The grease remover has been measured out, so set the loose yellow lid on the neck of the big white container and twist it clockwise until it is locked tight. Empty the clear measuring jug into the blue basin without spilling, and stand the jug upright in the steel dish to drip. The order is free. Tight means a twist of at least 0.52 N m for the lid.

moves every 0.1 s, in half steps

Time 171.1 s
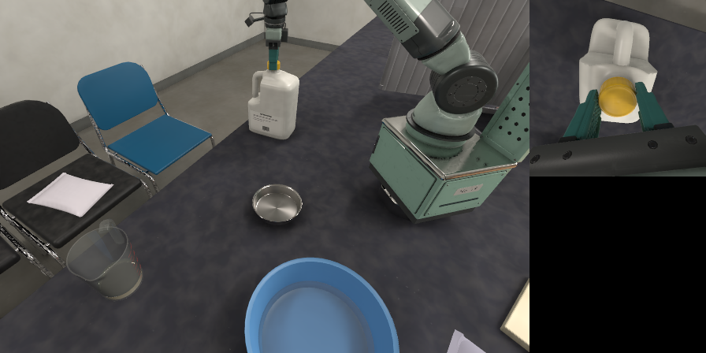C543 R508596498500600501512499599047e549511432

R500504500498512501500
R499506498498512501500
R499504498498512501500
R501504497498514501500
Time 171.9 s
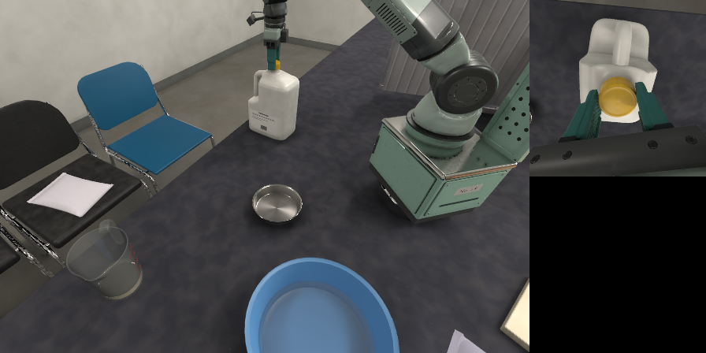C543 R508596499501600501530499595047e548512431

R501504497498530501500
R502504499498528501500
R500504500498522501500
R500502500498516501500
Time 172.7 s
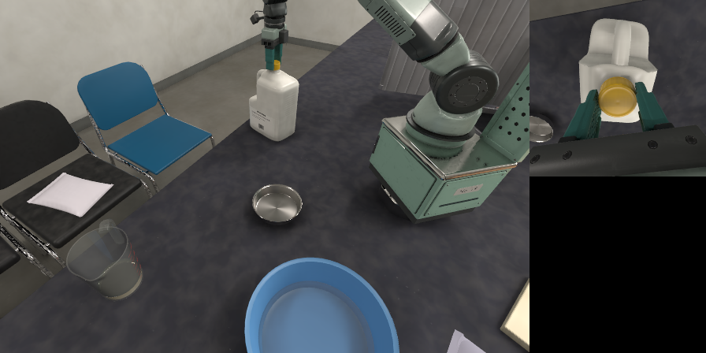C543 R508596498501600501550499586047e546513430

R502504499498518501500
R501502497498524501500
R501502497498528501500
R499504498498528501500
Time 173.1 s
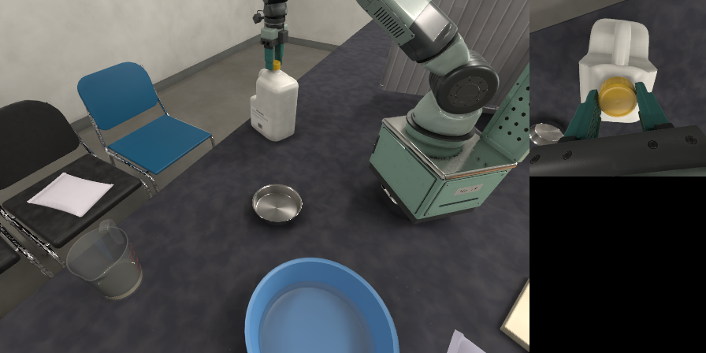C543 R508596498501600501562499579047e546514429

R500504500498528501500
R500504500498526501500
R500502500499526503500
R499502498499526503500
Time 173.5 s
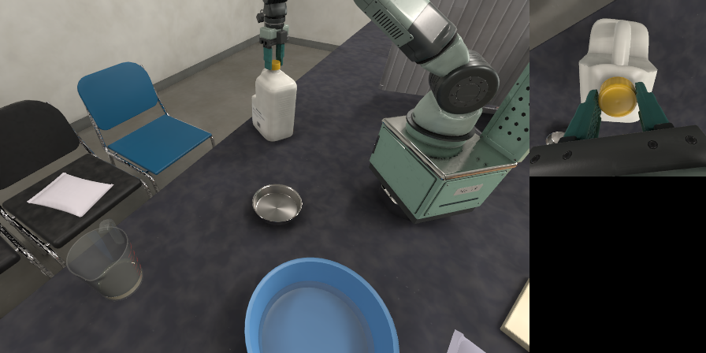C543 R508596498501600500574499567047e545515429

R499502498499522503500
R497504499499514503500
R499504498499510503500
R499504498501512502500
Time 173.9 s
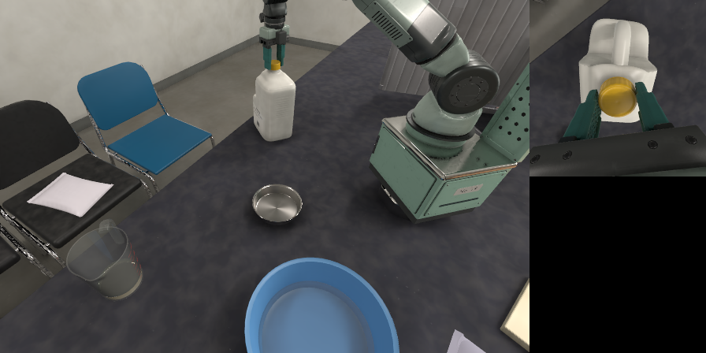C543 R508596498501600500580499559047e544515428

R499504498499512503500
R497504499499510503500
hold
R498502501
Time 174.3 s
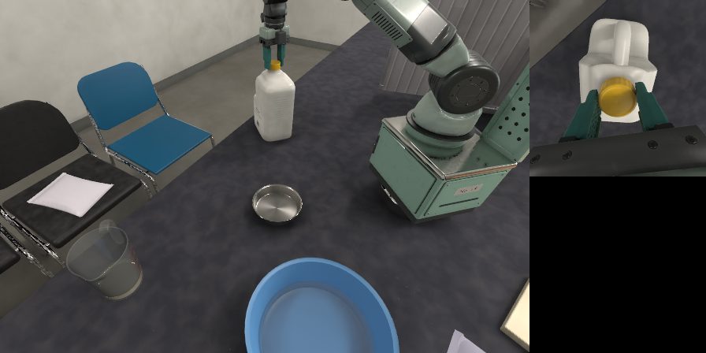C543 R508596498501600500583499555047e544515428

hold
hold
R498500501
R498498501
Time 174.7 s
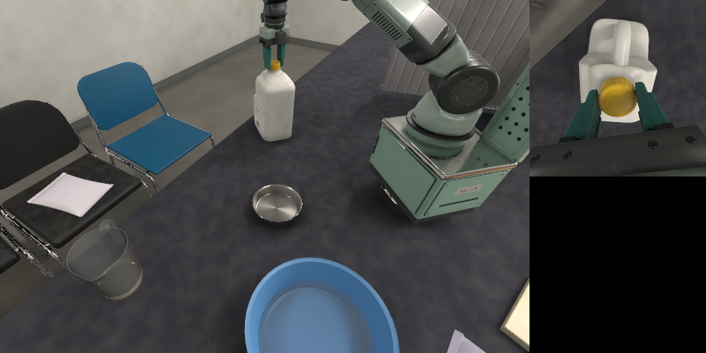C543 R508596498501600500583499555047e544515428

R498498501499496503500
R501498502501486502500
R501498502501474502500
R500498500499464503500
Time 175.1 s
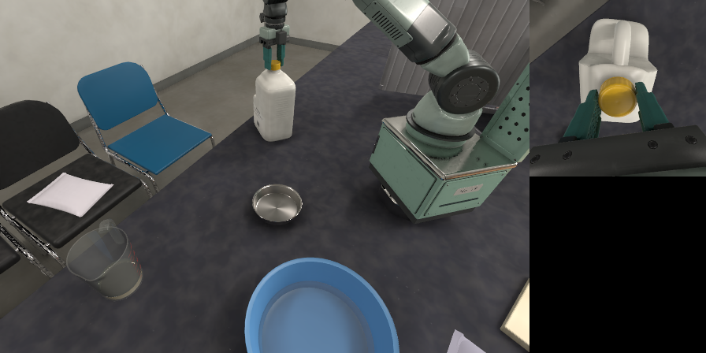C543 R509596498501600501579499562047e545515428

R498498501498458501500
R497498499498458501500
R497498499499460503500
R500498500498458501500
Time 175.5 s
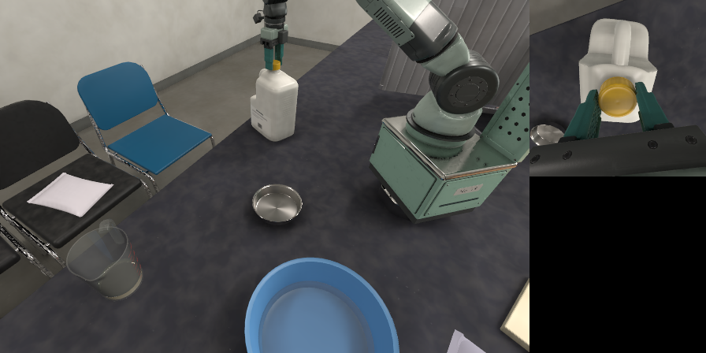C543 R508596498501600501559499581047e546513430

R498498501498458501500
R498498501498460501500
R499498498498460501500
R500498500498460501500
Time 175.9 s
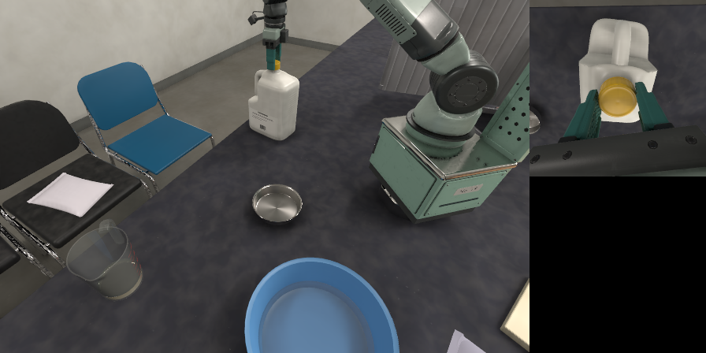C543 R508596499501600501537499593047e547512431

R499498498498458501500
R499498498498458501500
R499498498498460501500
R500498500498462501500
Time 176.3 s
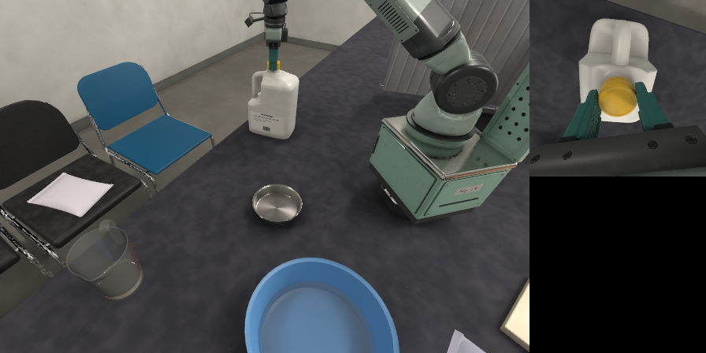C543 R508596498500600501506499600047e549511432

R500498500498470501500
R499498498498480501500
hold
R500498500498494501500
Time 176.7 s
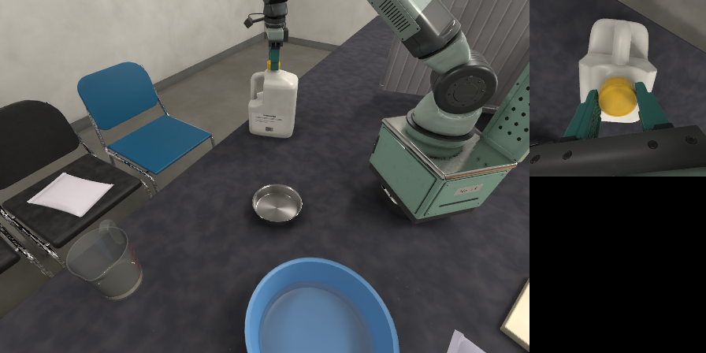C543 R508596498500600501492499600047e550510433

hold
hold
hold
R499504498
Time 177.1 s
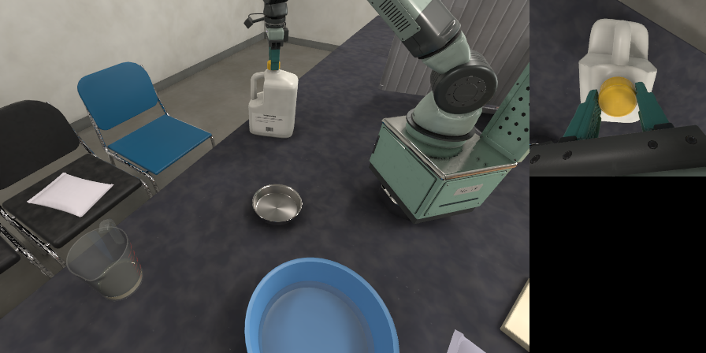C543 R508596499500600501491499600047e550510433

R499510498
R499516498497500499500
R499520498
R499520498498502501500
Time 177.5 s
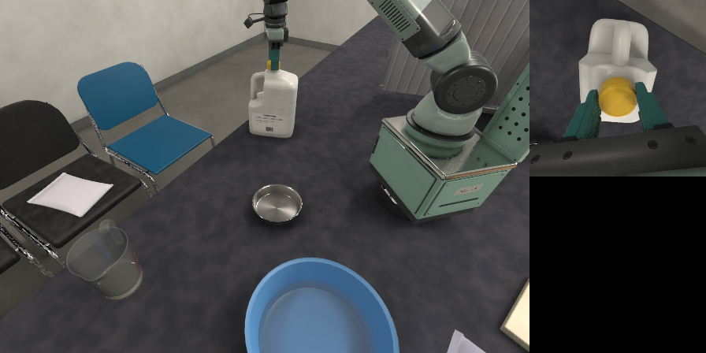C543 R508596499500600501491499600047e550510433

hold
R499520498497504499500
hold
hold
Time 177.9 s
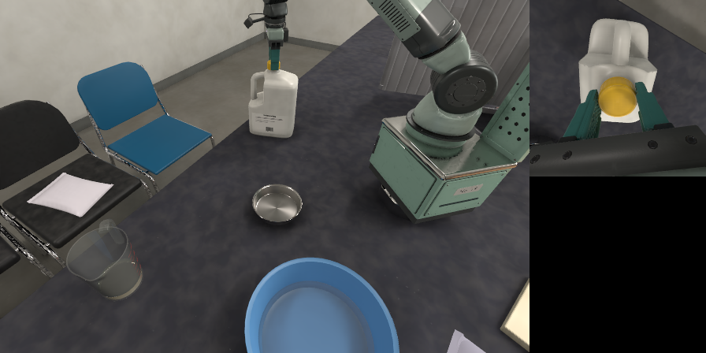C543 R508596499500600501491499600047e550510433

R499520498498506501500
hold
hold
hold
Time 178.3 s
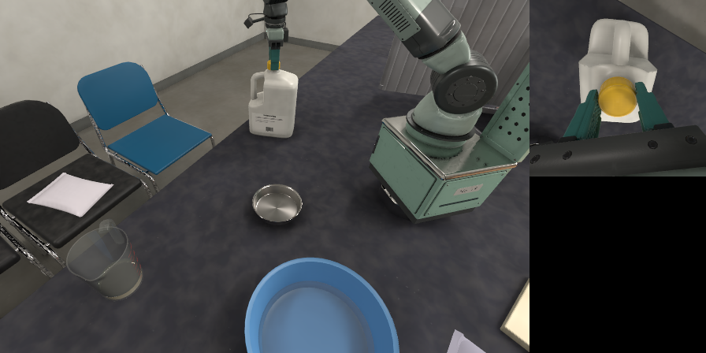C543 R508596499500600501491499600047e550510433

hold
hold
hold
R499518498498508501500
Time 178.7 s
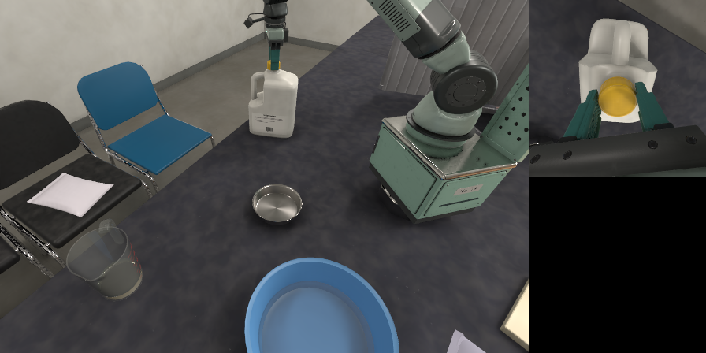C543 R508596499500600501491499600047e550510433

R499520498498510501500
R500520500498512501500
hold
R502520499498510501500
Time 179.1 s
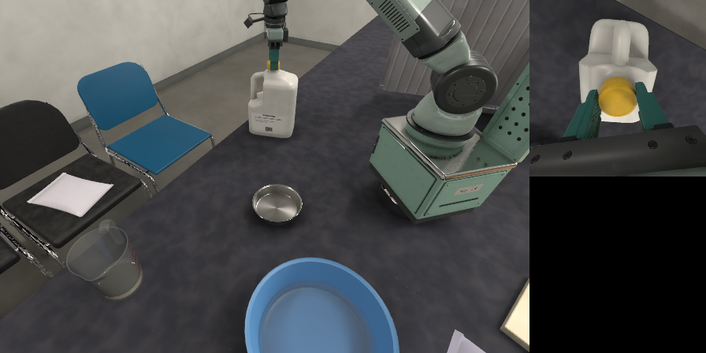C543 R508596498500600501495499600047e550511433

R502520499499510498500
R502520499499512498500
hold
R500500500500498500500
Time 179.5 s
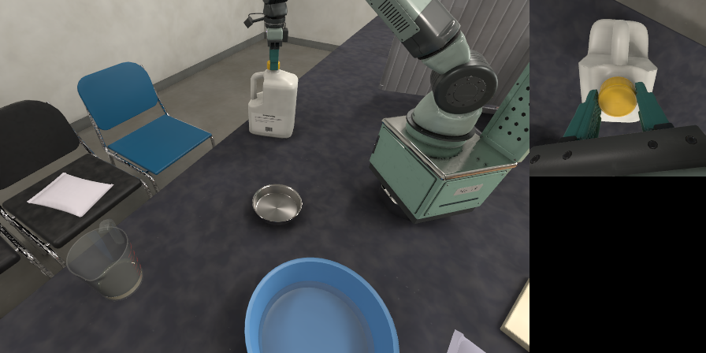C543 R508596498500600501497499600047e550511433

hold
hold
hold
hold
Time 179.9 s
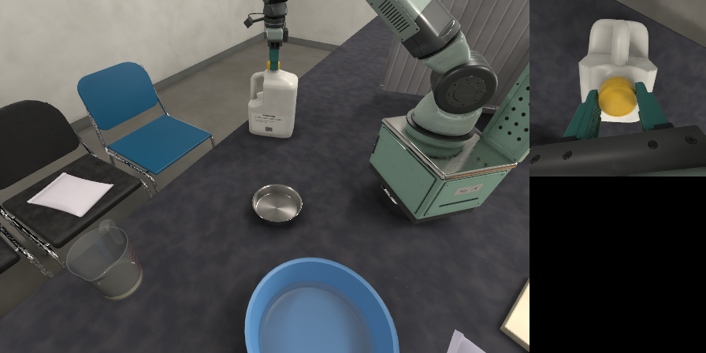C543 R508596498500600500496500600047e550511433

R500500500500500500516
hold
hold
hold
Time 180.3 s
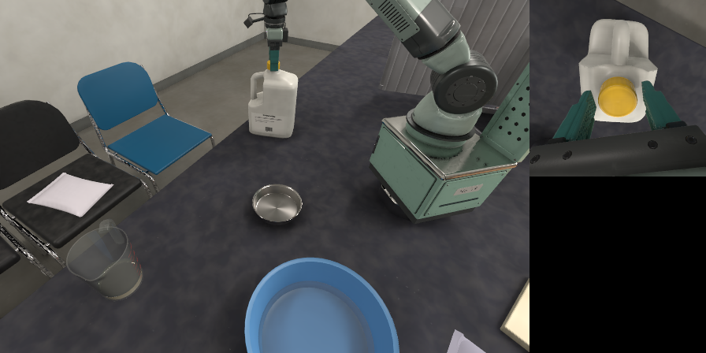C543 R508596498500600500496500600063e550511433

hold
hold
R500488500
R500472500
R499450498
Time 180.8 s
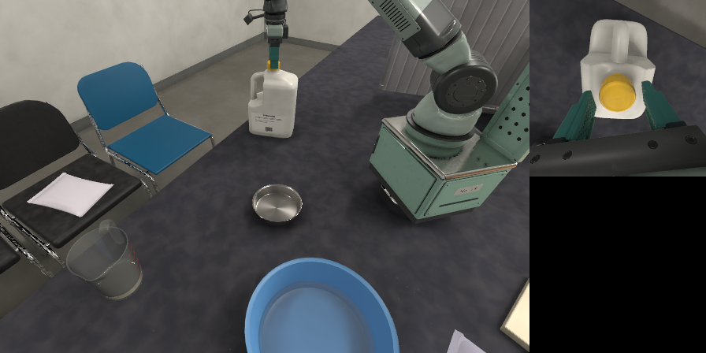C543 R508592498500600501496499600063e550510433

R498436494
R490432487
R483438481
R481454480
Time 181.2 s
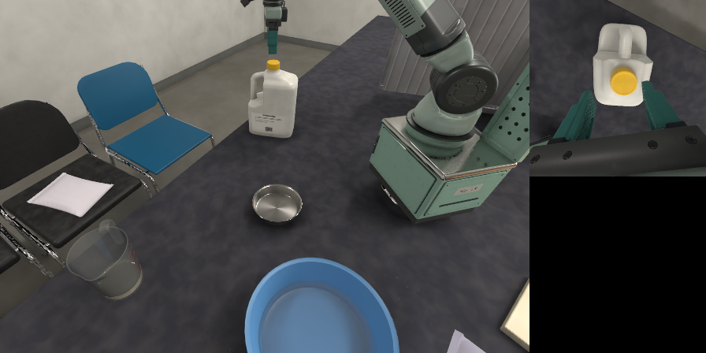C543 R506579496500600501496499600063e553506430

R482468482
R488484488
hold
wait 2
R498502501500498500500
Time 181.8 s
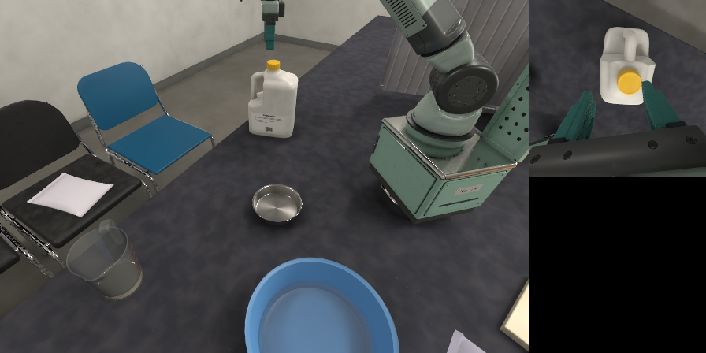C543 R504576493500600501496499600063e553505429

R491508499503494501500
R478518498507484501500
R464528496512472502500
R446540494514460503500
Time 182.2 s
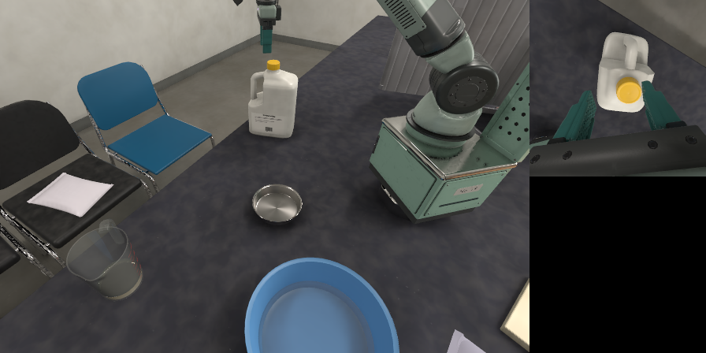C543 R500579493499600505485495599063e551507428

R428550489519450503500
R412560480524440505500
R396566469528428506500
R382574456533418506500
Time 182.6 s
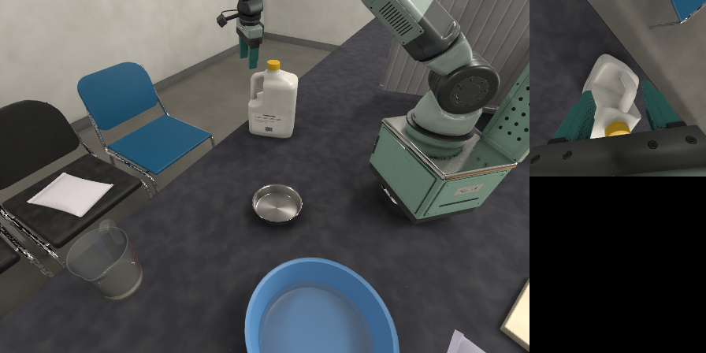C543 R483591489491598518447480583063e545512424

R371578439535410507500
R362580417540402507500
R361576400542400508500
R356578371546394511500
